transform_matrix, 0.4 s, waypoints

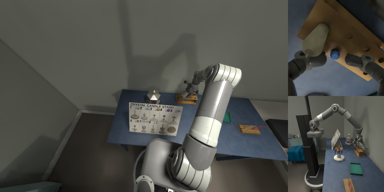R 700 -106 96, 0 0 -100, 70 -71 0, 30, tips 0 -28 157, 30 124 157, 0 26 160, -30 125 157. Base. Camera 12 176 904, 57 15 -80, 26 -97 0
matrix: 0.713 0.701 -0.002 0.700 0.701 -0.713 0.001 -0.106 0.000 -0.002 -1.000 0.096; gripper: 0.030; thumb: 0.000 -0.028 0.157; index: 0.030 0.124 0.157; middle: 0.000 0.026 0.160; ring: -0.030 0.125 0.157
base: 0.000 0.000 0.000

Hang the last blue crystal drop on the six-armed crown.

matrix: 0.714 0.701 0.001 0.699 0.701 -0.714 0.000 -0.107 0.001 0.000 -1.000 0.084; gripper: 0.031; thumb: 0.000 -0.029 0.158; index: 0.030 0.124 0.158; middle: 0.000 0.025 0.160; ring: -0.030 0.125 0.158
